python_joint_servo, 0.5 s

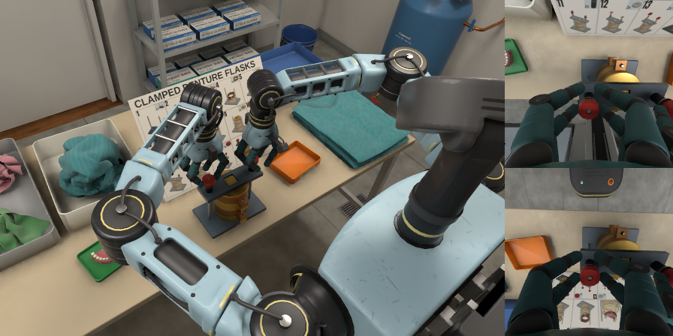R joints 102 27 -100 95 -80 85 157, 471 -66 184, 0 0 -100, 0 100 0, 14, tips 19 -16 129, 19 14 129, -19 23 131, -19 -20 130. L joints 91 23 -87 83 -89 93 -32, 512 66 183, 0 -1 -100, -4 -100 1, 11, tips 19 15 129, 19 -13 129, -19 -21 131, -19 21 131. Torso joints 730. Base. Camera -21 401 900, 50 -46 -74, -62 -78 7
right.servo_j([1.786, 0.467, -1.744, 1.662, -1.389, 1.480, 2.746])
right.gripper.move(0.014)
right.move_thumb(0.019, -0.016, 0.129)
right.move_index(0.019, 0.014, 0.129)
right.move_middle(-0.019, 0.023, 0.131)
right.move_ring(-0.019, -0.020, 0.130)
left.servo_j([1.596, 0.400, -1.524, 1.452, -1.553, 1.625, -0.555])
left.gripper.move(0.011)
left.move_thumb(0.019, 0.015, 0.129)
left.move_index(0.019, -0.013, 0.129)
left.move_middle(-0.019, -0.021, 0.131)
left.move_ring(-0.019, 0.021, 0.131)
torso.move(0.730)
base.move(0.000, 0.000, 0.000)

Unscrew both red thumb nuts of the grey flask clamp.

right.servo_j([1.728, 0.507, -1.688, 1.636, -1.442, 1.525, 1.380])
right.gripper.move(0.000)
right.move_thumb(0.019, -0.010, 0.127)
right.move_index(0.019, 0.006, 0.125)
right.move_middle(-0.019, 0.003, 0.124)
right.move_ring(-0.019, -0.003, 0.124)
left.servo_j([1.598, 0.489, -1.531, 1.570, -1.550, 1.620, 0.792])
left.gripper.move(0.000)
left.move_thumb(0.019, 0.009, 0.126)
left.move_index(0.019, -0.004, 0.124)
left.move_middle(-0.019, -0.002, 0.124)
left.move_ring(-0.019, 0.002, 0.123)
torso.move(0.733)
